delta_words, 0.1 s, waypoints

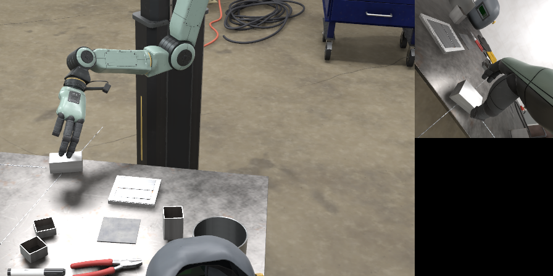R -366 1084 1708, -30 92 -27, 19 -22 -96, 89, tips 19 2 149, 31 110 150, 8 110 150, -13 48 80. Camera 1164, 2 52 85, 100 -4 0

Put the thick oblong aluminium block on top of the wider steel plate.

R down 32 away 1 tipaway 0 close 20t500512500i500491500m500488500r500500500
